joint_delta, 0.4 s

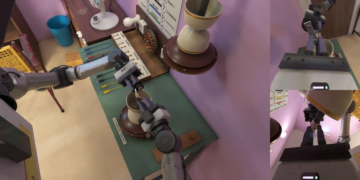R joints 58 32 -71 105 128 -25 78, 480 55 271, 1 100 -7, -77 -4 -64, 16. L joints 26 32 -19 107 117 -65 91, 480 130 272, 0 -100 -1, -87 0 -50, 12. Torso joints 325. Base. Camera 309 -250 866, 23 52 -83, 90 -43 -2

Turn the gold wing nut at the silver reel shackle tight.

R423470604496378427053500 L523548439499556554884488 B500500500
